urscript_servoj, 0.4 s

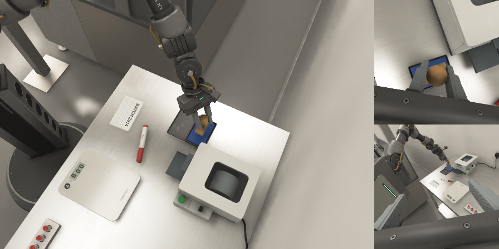R joints 87 38 -37 116 -62 36 -80, 408 -67 544, -19 92 -35, 98 19 -4, 110. L joints 3 108 -60 95 -4 3 -70, 351 739 107, 49 12 -86, 24 -97 0, 30. Torso joints 861. Camera 696 551 947, -39 15 -91, 32 95 2
servoj([1.5222, 0.6608, -0.6413, 2.0216, -1.0785, 0.6318, -1.3985]) # right
rq_move(0) # right
servoj([0.0543, 1.8769, -1.0388, 1.6617, -0.0632, 0.0608, -1.2171]) # left
rq_move(186) # left
set_torso([0.861])

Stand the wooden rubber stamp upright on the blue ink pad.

servoj([0.0463, 1.8583, -1.0425, 1.6391, -0.0476, 0.0832, -1.2551]) # left
rq_move(209) # left
